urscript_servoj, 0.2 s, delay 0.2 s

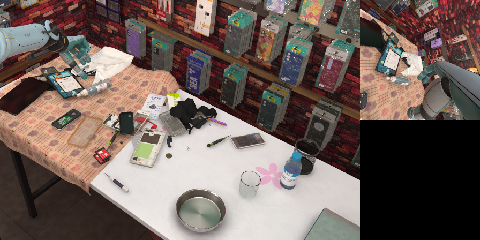R joints -74 11 14 90 -32 24 -2, 517 695 174, 50 -1 -87, 1 100 -1, 80, tips 18 7 148, 28 104 149, 7 104 149, -12 48 79, -25 46 71. Camera 655 -628 1074, 13 74 -66, 99 -13 5
servoj([-1.2868, 0.1930, 0.2358, 1.5675, -0.5602, 0.4274, -0.0287])
rq_move(77)
set_thumb([0.018, 0.007, 0.148])
set_index([0.028, 0.104, 0.149])
set_middle([0.007, 0.104, 0.149])
set_ring([-0.012, 0.048, 0.079])
set_little([-0.025, 0.046, 0.071])

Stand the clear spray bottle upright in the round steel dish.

servoj([-1.2415, 0.3086, 0.1802, 1.6012, -0.0714, 0.1836, -0.7929])
rq_move(76)
set_thumb([0.018, 0.006, 0.148])
set_middle([0.007, 0.105, 0.149])
set_ring([-0.012, 0.048, 0.078])
set_little([-0.025, 0.046, 0.070])
